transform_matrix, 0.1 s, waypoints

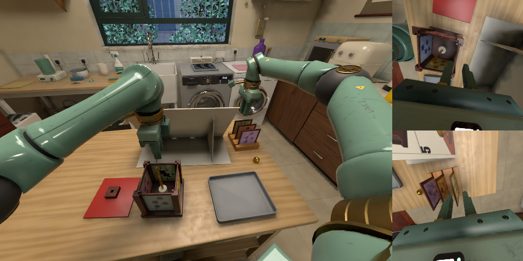R 557 -545 161, 0 2 -100, 93 -37 0, 24. L 493 -98 183, 1 1 -100, 87 -49 0, 24. Base. Head -31 38. Camera 176 -45 502, 68 -40 -62, -51 -86 0
right matrix: 0.370 0.929 0.005 0.557 0.929 -0.370 0.018 -0.545 0.018 -0.002 -1.000 0.161; gripper: 0.024
left matrix: 0.485 0.874 0.007 0.493 0.874 -0.486 0.007 -0.098 0.010 0.003 -1.000 0.183; gripper: 0.024
base: 0.000 0.000 0.000
head: -0.539 0.665

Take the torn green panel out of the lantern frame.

right matrix: 0.370 0.929 0.004 0.557 0.929 -0.370 0.018 -0.545 0.018 -0.002 -1.000 0.161
left matrix: 0.486 0.874 0.008 0.486 0.874 -0.486 0.007 -0.098 0.010 0.003 -1.000 0.169
base: 0.000 0.000 0.001
head: -0.529 0.667
